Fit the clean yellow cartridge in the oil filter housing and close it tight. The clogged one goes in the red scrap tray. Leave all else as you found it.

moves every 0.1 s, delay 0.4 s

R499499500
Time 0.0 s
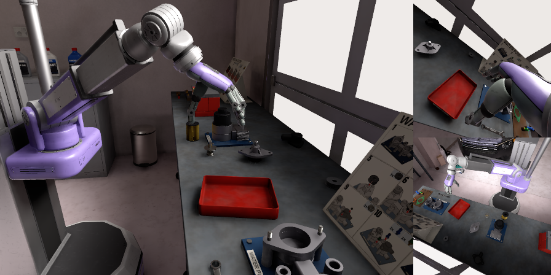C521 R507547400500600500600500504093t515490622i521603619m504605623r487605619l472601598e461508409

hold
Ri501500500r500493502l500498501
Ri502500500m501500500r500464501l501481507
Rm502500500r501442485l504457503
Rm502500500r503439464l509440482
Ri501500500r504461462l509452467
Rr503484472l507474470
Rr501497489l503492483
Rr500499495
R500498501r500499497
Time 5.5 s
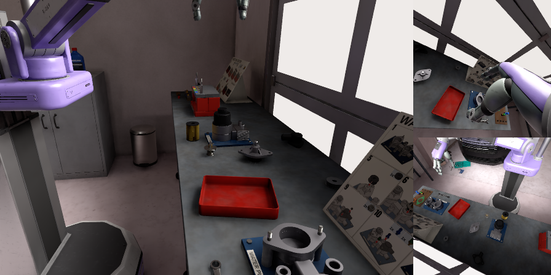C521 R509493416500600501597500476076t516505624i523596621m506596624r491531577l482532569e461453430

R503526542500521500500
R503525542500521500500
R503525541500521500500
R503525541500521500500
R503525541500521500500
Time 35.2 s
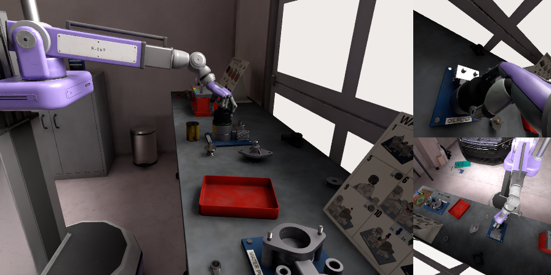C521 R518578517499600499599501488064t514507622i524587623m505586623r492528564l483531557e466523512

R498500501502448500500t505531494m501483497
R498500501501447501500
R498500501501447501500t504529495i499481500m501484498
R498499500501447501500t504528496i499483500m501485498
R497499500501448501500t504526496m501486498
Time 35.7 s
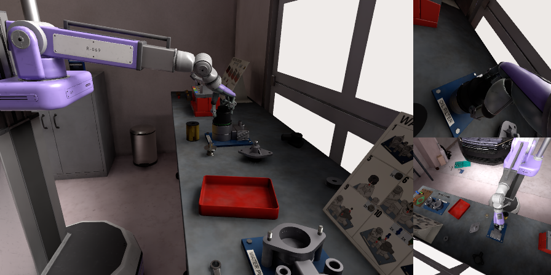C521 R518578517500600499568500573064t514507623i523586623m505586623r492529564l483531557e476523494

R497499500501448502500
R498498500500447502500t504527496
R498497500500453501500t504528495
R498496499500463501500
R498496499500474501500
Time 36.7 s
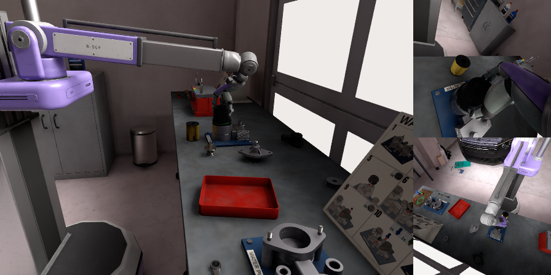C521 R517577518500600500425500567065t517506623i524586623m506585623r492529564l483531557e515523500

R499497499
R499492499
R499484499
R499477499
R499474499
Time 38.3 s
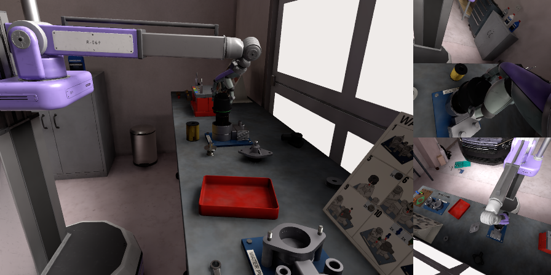C521 R517564518499600500423499564065t516506623i524586623m506585623r492528564l483531557e515512501

R482498533501518500500
R483499533501518500500
R483499533501518500500
R483499533501518500500
R482501532500518499500
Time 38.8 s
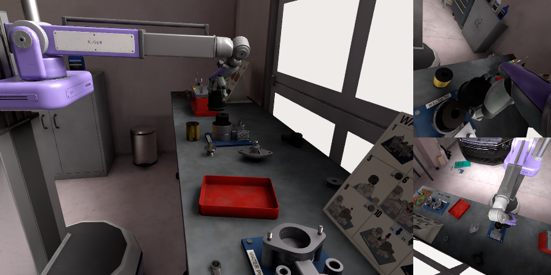C521 R510563533500600499442500581064t515506623i524586623m506585623r492528564l483531557e503512510

R484510529500518499500
R487520524501518500500
R491534516501515500500
R495543508501512499500
R497546502501510499500
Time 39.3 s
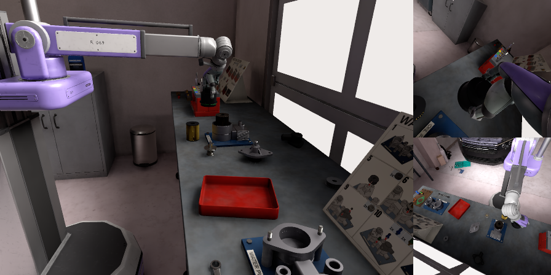C521 R501565550500600499471501596064t515506623i524586623m506585623r492528564l483531557e487513520

R498543499500509499500t503529495
R499534498500506500500
R499523499500503500500
R499515499
R499510499500501499500
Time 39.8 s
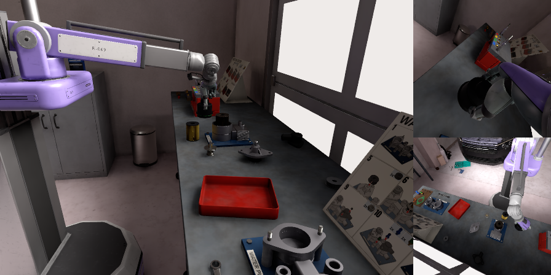C521 R498585557500600500495500600064t515506623i524586623m506585623r492528564l483531557e480531522

hold
R499500499
hold
hold
R500499499500501500500t500515499i499491500m500493499r500500499
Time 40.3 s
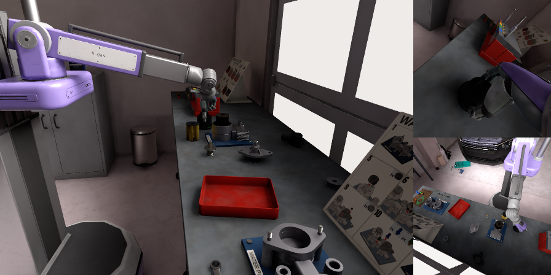C521 R498596557500600500500500600064t516506623i524586623m506585623r492528564l483531557e479539522

R500499499500503500500t501500500i501500500m501500500r500500501
R499499499501503500500t500499500i500501500m500501500r499500500
R499499499501503500500r500500499
R499498499500504500500t500499500i499500500m500501500r500500499
R499496499500504500500i500501500m500501500
R499487499500503500500t500496500i500505500m500505500r500500501
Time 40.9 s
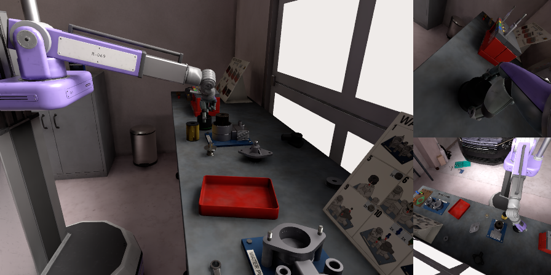C521 R498596557500600500503500600068t516504623i525588623m506586623r492528565l483531557e478539522

R500475499500502500500t500494499i500507499m500508500r499501505l500500502
R500461499500502500500t500493499i500509498m500511500r499501506l500500509
R500453497500503500500l499500506
R505455487500506500500r500502508l499501509
R511464475500508500500l500501506
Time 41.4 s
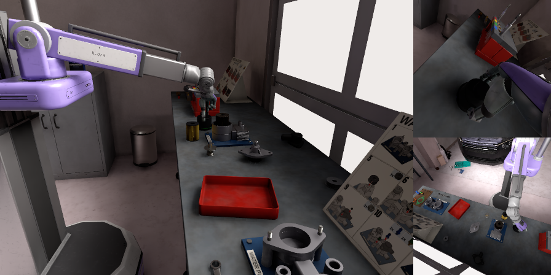C521 R498590557500600500509500600077t516500623i524593622m506591623r492529566l483531557e476534522

R517479463501509500500t499500500r500501504l500501506
R521492455500510500500r500501502
R523498452500511500500l500501502
R523499452500511500500l500501502
R522500453500511500500
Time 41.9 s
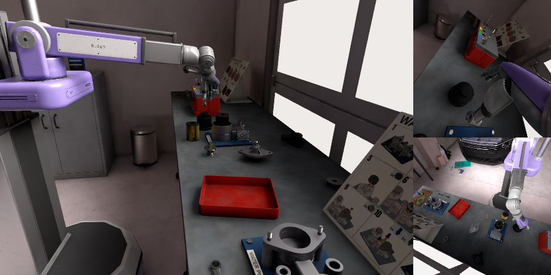C521 R503571548500600500520500598088t515495622i524599621m506599623r492531577l482532568e477518514

R521501456499510499500
R515504468499507499500
R509506479499505500500
R504505490
hold
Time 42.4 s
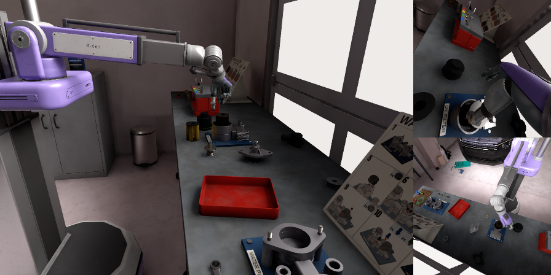C521 R515571523500600501538499592088t515496622i524599621m506599623r492532578l482532570e483518495

hold
hold
hold
hold
R499499500
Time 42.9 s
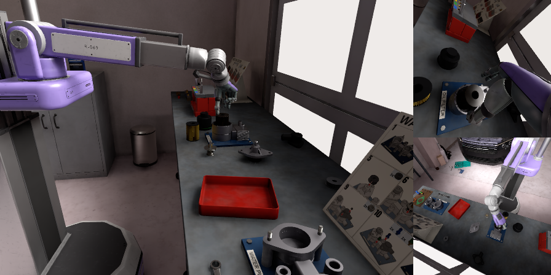C521 R517573518499600500543500590088t515496622i524599621m506599623r492532578l482532570e484520491

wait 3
R499509499t500504500i500497501m500497500
R499519499t500505500i500495501m500496500
R500523499t500505500m500496500
R500519499t500505500i500497501m500496500
R499512499i500497501m500496500
Rt500503500i499495501m500499500l501500500
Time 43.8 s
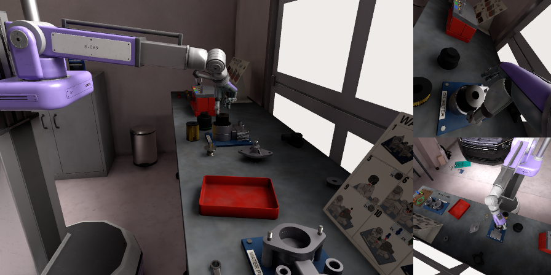C521 R517576518499600500542500591085t515498622i524597621m506598623r492532578l482532570e484523491

R499499499t500509500i499493501m500496500r500499497l501499498
Rt500499500i500499500m501500500r499500500l500500501
Rt500499500i500498500m500499500l500500501
R499499499500501499500t499500500i500496500m500497500r500500501
R499499499500503499500t500506500i500491500m500493500
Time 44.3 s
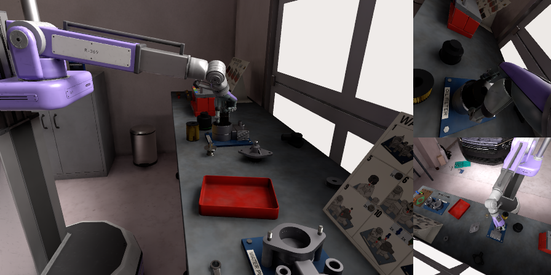C521 R517583518499600500542500591073t515504622i524590623m506593623r492532578l482532570e484528491

R499499500500504500500t500509500i500494500m500490500
R500499500500504500500t500511500i500495500m500489500
R500499499500503500500t500508500i500495500m500495500
R499499499501503500500t500498500m500495500
R499499499500504500500t501513498i499491500m500491498r500499498l501500499
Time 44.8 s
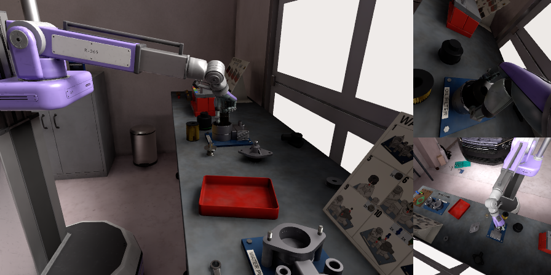C521 R517583518500600500546500589058t515510622i524581623m506585623r492531578l482532571e483528491

R499499499500504500500t503532491i498482498m499481495r500499496l501499497
R499497500500503500500t505548481i498475495m499476491l502499496
R499494500500503500500t505544483i498477495m499478492r500499496l502499496
R499486499t504543484i498474495m500476492r500499496l502500496
R499478499t503538487i498478496m500479494r500499496l501500496
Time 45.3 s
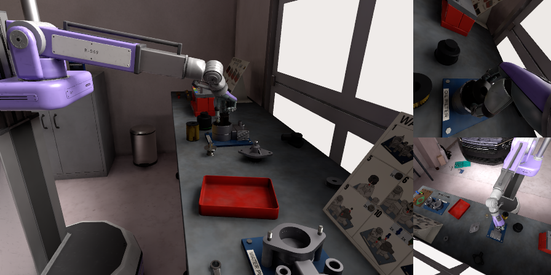C521 R517583518500600500551500586050t515513622i524578623m506578623r492531578l482532570e482528491

R500471499t502532490i498481497m501482495r500499496l501499496
R500468499t502524494i498486498m500487497r500499496l501499496
R499472499t501517496i498490499m500490498r500499496l501500496
R499480500t500512497i498492499m500492498r500499496
R499489500t500509498i499493500m501494499r500499496
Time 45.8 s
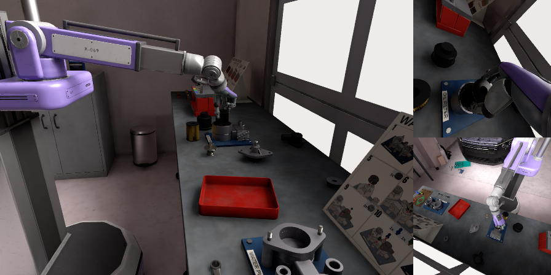C521 R517577518500600500554500584048t515514623i525577623m506578623r492530572l483531563e481521492

Rt500507499i499494500r500500496l500501499
R499498499t500513497i499491499m500492498
Rt501521495i498487498m500488497
R499499497r500501498
R500499487t501523495i498487499m500487498
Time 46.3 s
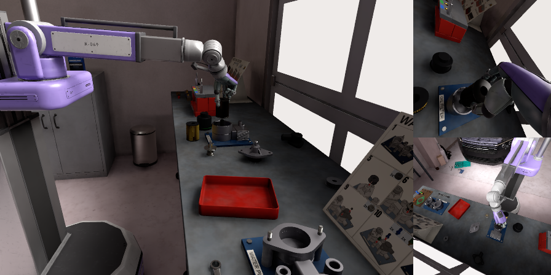C521 R517566518500600500554500584050t515513622i524578623m506579623r492528566l484531558e481514492

R501499474t501525494i498486498m500487497r499500498
R501499460
R502499450t501523495
R502499445t502522495i499487499m500488497r500500498
R503499444
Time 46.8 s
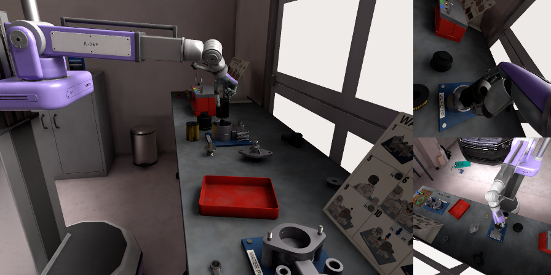C521 R518566513500600500554500584049t515513622i524577623m506578623r492529565l483531557e481514487

R502499444t501521496i499488499m500489498
R502499444t501519496i498489499
R502499445t501517497i498490499m500491498
R502499445t501515497i498491499m500492498
R502499445t501513497i499492499m500493498
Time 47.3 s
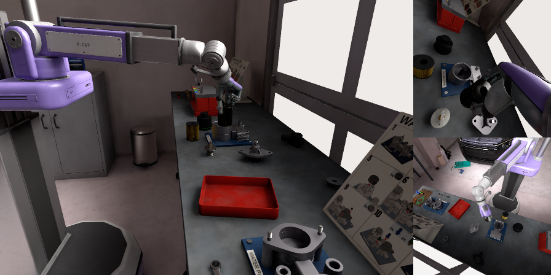C521 R519566482500600500554500584049t515513622i524577623m506578623r492529565l483531557e483514464

R503499444
R503499444t500514497i499491499m500492498
R502499446t501519496i498488499m500489498
R502498446t501523495i498487499m500487497
R502499445
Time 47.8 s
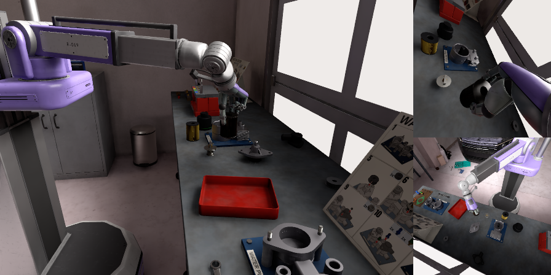C521 R520566455500600501554500584050t515513622i524578623m506578623r492529565l483531557e485514439

R502500446t501522495
R502502447t501520495m500489497
R502513452t500518497i499489499m500490498
R501527460t500516497i499490499m500491498
R500540476t500515497i499491499
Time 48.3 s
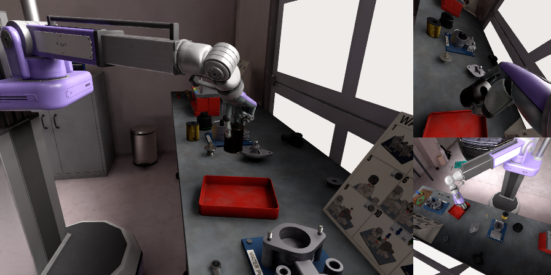C521 R522566426500600501554500584049t515513622i524577623m506578623r492529565l483531557e488514413

R500545491t500514497m501492498
R500540499t500513498i498492499
R499530501t501514497i498491499
R498519501t501517497i498490499m500490498
R499511501t501520496i499488499m500489498
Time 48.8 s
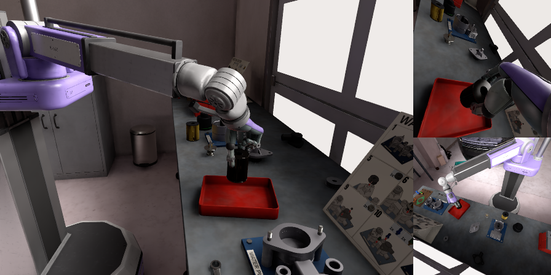C521 R523582409500600501554500584049t515513622i524577623m506578623r492529565l483531557e490528397

R499505501t501521495m500488497
hold
R499500500t501519496m500489498
hold
Rt501513498i498492499m500492498l501500500
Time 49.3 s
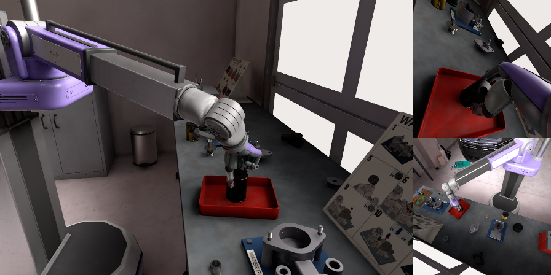C521 R523593409500600500554500584049t515513622i524577623m507578623r492529565l483531557e490537398

R500500500500499500500t500505500i499497500m500497500r500500499l501500500
R500500500500498500500t500499500i500501500m500501500r500500501l500500501
R499499500500497500500r500500501l500500501
R499499500500496500500i500501500m500501500r499500500
R500499500500496500500t500499500i500501500m500501500r500500499
R500496500500496500500t500497500i500503500m500503500
R499486501t500493499i500508499m500508499r500500503l500500503
R499475502500498500500t500492499i500510499m500509499l500500504
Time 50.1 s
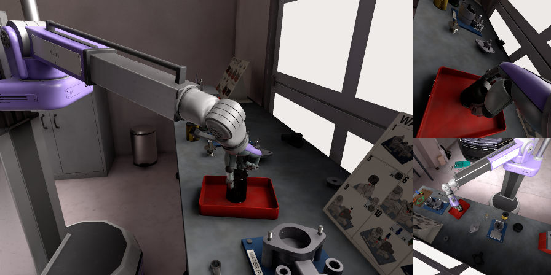C521 R522593409500600500551500586053t515512622i524579623m506580624r492529565l483531557e491537397

R496465508500498500500t500491499i499510499m500510499r499502509l500501509
R493461517500497500500t500495500l500500505
R488473533500497500500t500499500r500502506l500500506
R485488545501497500500r500501503l500500505
R483497550501498500500r500501503l500501505
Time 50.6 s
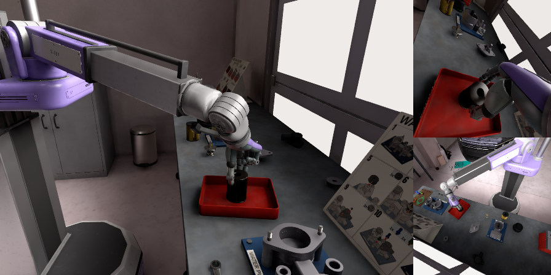C521 R522585410500600500546500589069t515504622i525588622m506588623r492529568l483531560e492529398

R482499551500498500500l500501502
R482500550500498500500l500501502
R482500550501498500500l500501502
R482499551501497500500
R482499551
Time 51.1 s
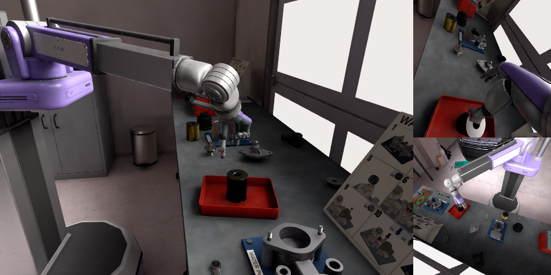C521 R516576430500600500542500591076t515502622i524593622m507593623r492531577l482531569e485523418

R482499551501498500500
R482500550501498500500
R483499551500497500500
R483499551500497500500
R482499550501498500500
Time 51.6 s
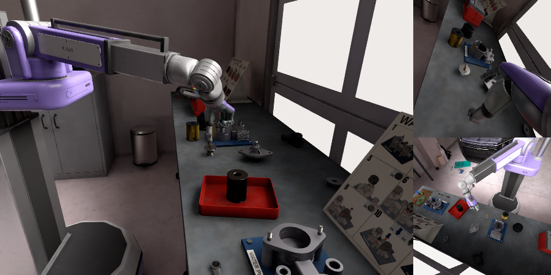C521 R507576457500600500538500592076t515502622i524593622m507593623r492532578l482532570e475523442

R482499550501498500500
R482499550501498500500
R482499550501498500500
R483500550501498500500
R483501549501497500500
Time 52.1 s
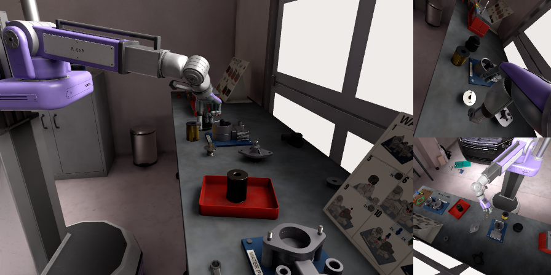C521 R498576484500600499534500594076t515502622i524593622m507593623r492532578l482532570e467522465

R484505546
R486510540501498500500
R490516526
R495518511
R499512502
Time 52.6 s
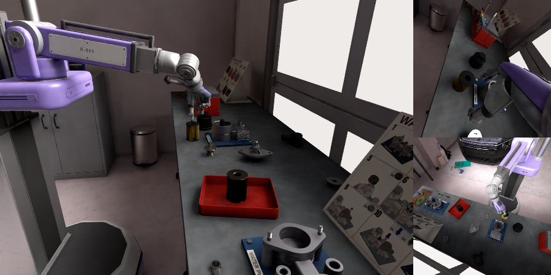C521 R489577511500600499530500595076t515502622i524593622m507593623r492532578l482532570e459523486

hold
hold
hold
R499509498
R500519497
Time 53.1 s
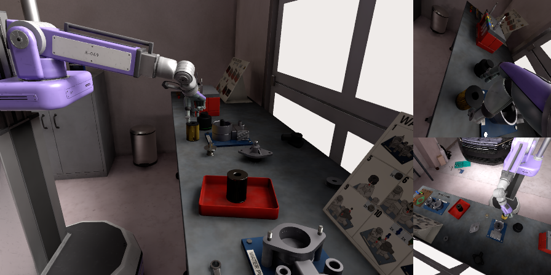C521 R486584521500600500529500596076t515502622i524593622m507593623r492532578l482532570e457528492

R500522498
R500520499
R500511499
R499503499
hold
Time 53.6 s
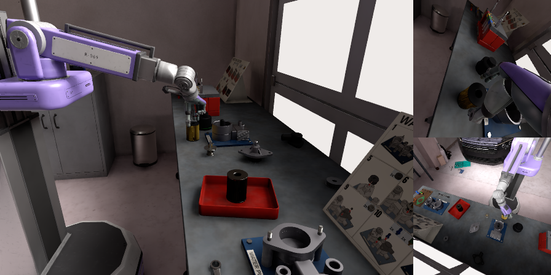C521 R486590520500600500529500596076t515502622i524593622m507593623r492532578l482532570e457533492

hold
R500499500500498500500t500501500i500493501m500498500
R500499500500497500500t500504500i500489501m500494500
R500499499500497500500t500508500i500487500m500491500
R499499499500497500500t500510500i500489500m500489500
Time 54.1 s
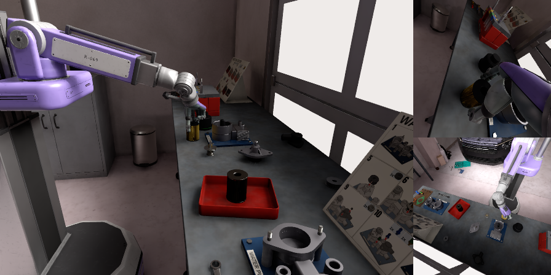C521 R486593520500600500529500596076t515502622i524593622m507593623r492532578l482532570e457536492

R499500499500496500500t500510500i500496500m500489500
R499500499500496500500t500508500i500497500m500495500
R500499499500497500500t500495500i500500501m500495500
R500499500500497500500t501513498i499490499m500492498r500499498l501500499
R500498500500496500500t502533492i498480497m499483495r500499496l501499496
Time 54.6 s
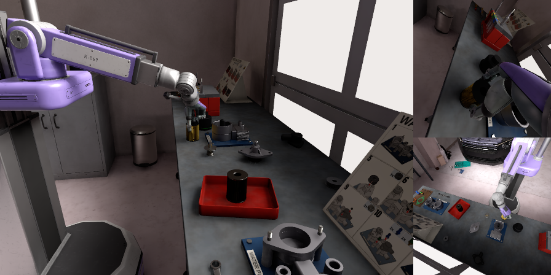C521 R486593520500600500523500597053t515511622i524578623m506581623r492532578l482532570e459536492

R499495499500496500500t504549483i498474494m499478493
R499487499r500499496l502499496
R499478499t505547481i497472493m500475492r500499496l502500496
R499469499t504542484i497475494m500478493r500499496l502500496
R500462499t504536489i497479496m500481495r500499496l501499496
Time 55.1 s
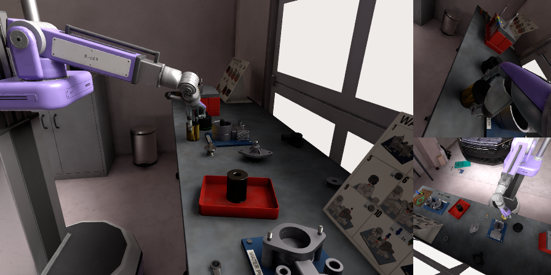C521 R486593520500600500516500599048t515513622i524576623m506577622r492531575l482531567e461535492

R500459500t503527493i498484498m499485497r500499496l500499496
R499462500t502519496i498488499m500490498r500499496l500499496
R499470500t501514497i498490499m500492498r500499496
R500479499t500510498i499491499m500494499r500499496l500501498
R500489499t500507498i499493499m500495499r500500496
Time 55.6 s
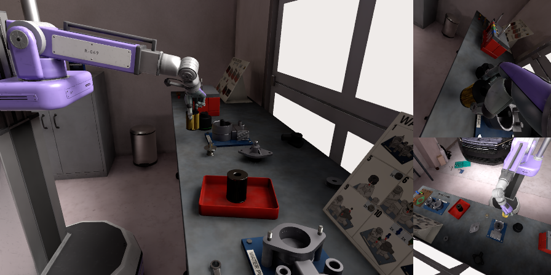C521 R486576520500600500516500599048t515513623i524576623m506577623r492529570l484530561e460522491

Rt500506498m500496499l500501501
Rt500511498i499492499m500494499
Rt501516497i498488499m500490498r500501498
R501499499t501524495i498484498m500486497
R511498498t501525494i498483498l501500500
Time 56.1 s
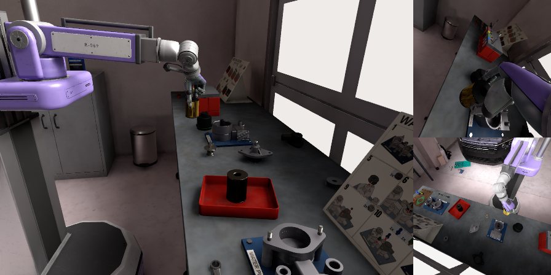C521 R486567520500600500516500599050t515513623i524577623m506578623r492528566l483531557e460514492

R524498497t501524495i498485498
R538498496t501522495i498486498m500488497r499500498
R547498496t501519496i498488498m500490497
R549499496t501517497i498489499m500491498
R547500496t501516497r500500498
R536501496t501517497
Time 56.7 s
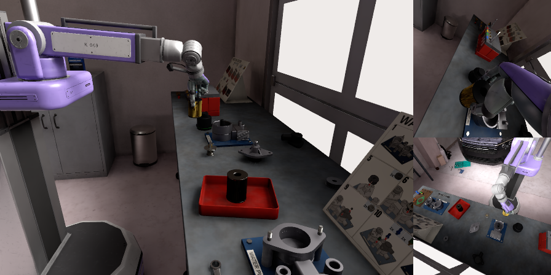C521 R493567520500600500516500599049t515513623i524576623m506577623r492529565l483531557e470514491

R525501497
R512501498t500515497i499489499m500492498
Rt500513497i499490498
Rt500512498i499491499m501493499
R499498500t500511498
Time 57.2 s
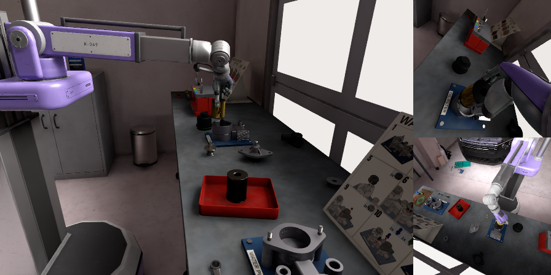C521 R516567518499600500516500599049t515513623i524577623m506577623r492529564l483531557e491515489

Rt500516497i499489499m500491498
Rt501520495i498486498m500488497
R499502499t501520496i498487498m500489497
R499508499t501518496
R499514499
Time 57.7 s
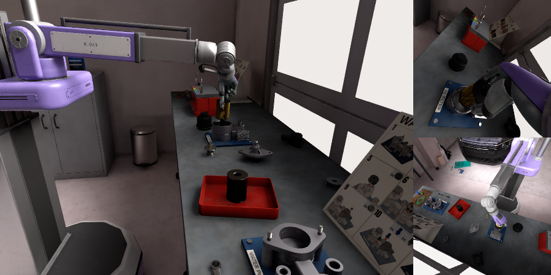C521 R518567517500600500516500599050t515513623i524577623m507578623r492529564l483531557e492515489

R499519500t501520495m500489497
R498523500t502522495i498486498m500488497
R498525500
R498521499
R499514499
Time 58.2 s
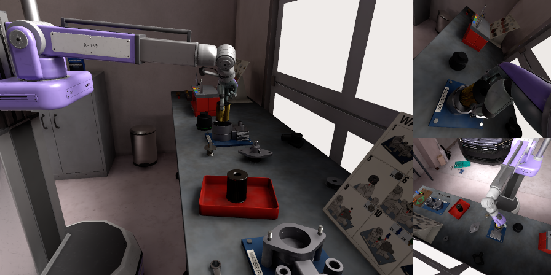C521 R518572517500600500516500599049t515513622i524576623m506577623r492529564l483531557e492520489

R499508499
hold
hold
hold
R500501499500499500500t500512498i499493499m500494498r500500499l501500500
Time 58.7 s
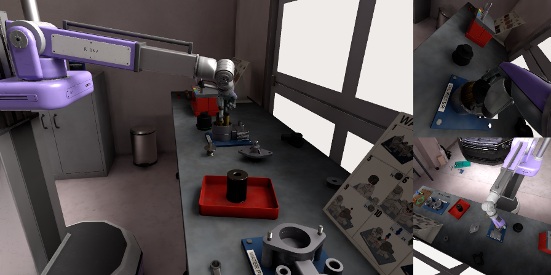C521 R518583518500600500516500599049t516513622i524576623m506577623r492529564l483531557e492528489

R500501499500497500500t499500500i499500500m500501500r500500499l500500499
R500500499501496500500t500499500i500501500r499500500l500500501
R500500499501496500500r499500500l500500501
R499499499500496500500t500499500m500501500r500500501
R499497499500497500500t500499500i500501500r501500500
R499488500500498500500t500495500i500505500m500505500
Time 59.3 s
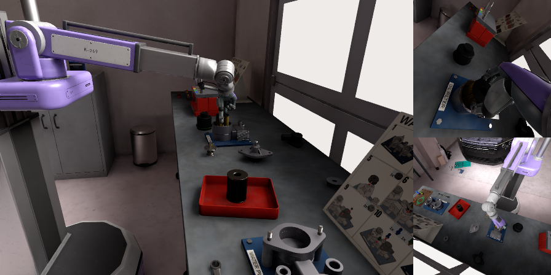C521 R518583518500600500513500599051t516512623i524578623m506579623r492529564l483531556e493528489

R499477500t499493499i499511500m500508500r500500504l500501504
R496466505500499500500t499491499i499512499m500510500r499499506l500501506
R493461512500498500500t499491500i500511499m500511500r499502509l500501510
R486472525500498500500t500491500i500509498m500511500l500500506
R480487536500498501500t500493500i500507498m500509500r499502505
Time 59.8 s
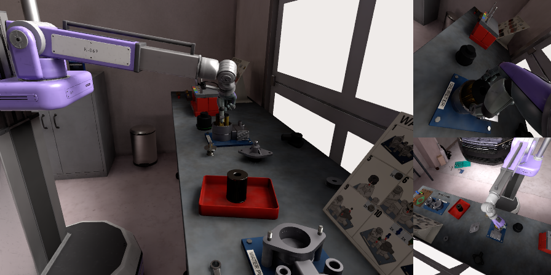C521 R518580518500600500508500600059t516509623i524582623m506582623r493529565l483531557e494525489

R477496543500498501500t500496500r499501503l500501502
R476498544501497500500r500501503l500501502
R476499543501497500500l500501502
R477500543501498500500l500500504
R479507539501498500500l500500503
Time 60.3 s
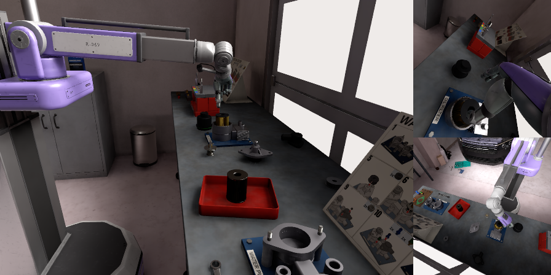C521 R511567530500600499505501600087t515496622i524598621m506598623r491531575l482531566e488515502

R482515532501498500500
R489524520
R495530509
R498528502
R499521499
